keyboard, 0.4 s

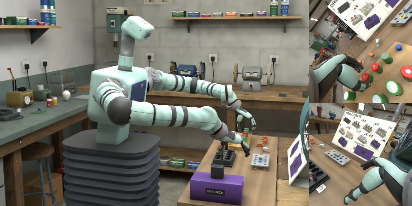R 282 444 1406, 7 86 50, 99 0 -14, 81, tips 13 -10 103, 18 89 104, 3 90 105. L 432 485 1871, 0 100 0, -95 0 32, 35, tips 12 -16 104, 18 -63 105, 4 -64 105. Base. Camera 542, 0 18 98, 100 0 0

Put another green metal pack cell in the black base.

L> f10 w1
